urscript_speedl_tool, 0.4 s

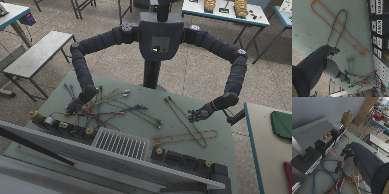R -378 789 389, -2 97 -26, -100 0 7, 11, tips 18 28 106, 17 65 108, 7 43 74, -10 40 66, -21 39 59. L 297 709 365, -94 34 0, -34 -94 0, 96, tips 15 12 123, 21 -106 124, 4 -106 125, -13 -107 122, -28 -104 102. Base. Camera 862, 4 82 57, 100 -5 0

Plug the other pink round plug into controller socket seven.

speedl(in_tool([-0.028, -0.093, -0.002, 0.16, -0.01, -0.57]), a=5) # right
rq_move(225) # right
set_thumb([0.000, 0.000, 0.000]) # right
set_index([0.000, 0.000, 0.000]) # right
set_middle([0.000, 0.000, 0.000]) # right
set_ring([0.000, 0.000, 0.000]) # right
set_little([0.000, 0.000, 0.000]) # right
speedl(in_tool([0.000, 0.000, 0.000, 0.00, 0.00, 0.00]), a=5) # left
rq_move(0) # left
set_thumb([0.000, 0.000, 0.000]) # left
set_index([0.000, 0.000, 0.000]) # left
set_middle([0.000, 0.000, 0.000]) # left
set_ring([0.000, 0.000, 0.000]) # left
set_little([0.000, 0.000, 0.000]) # left
set_base([0.000, 0.000, 0.000])
